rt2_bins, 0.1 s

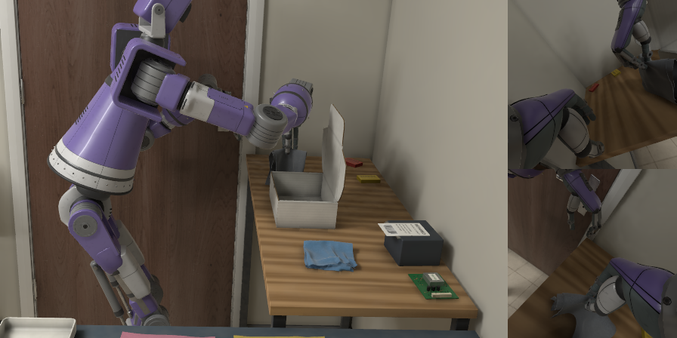R 506 47 121, -3 -17 -99, 18 97 -17, 0, tips 14 37 125, 20 52 126, 4 51 125, -13 47 122. L 420 236 115, 21 0 -98, -98 0 -21, 42, tips 15 -19 125, 21 -75 126, 4 -75 125, -13 -76 121. Base. Camera -145 -1826 748, 26 91 -33, 96 -26 6

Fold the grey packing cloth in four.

0 129 135 127 124 128 128 255 128 128 128 128 128 128 128 128 128 128 128 128 128 128 128 128 128 128 145 128 128 128 128 128 128 128 128 128 128 128 128 128 128 128
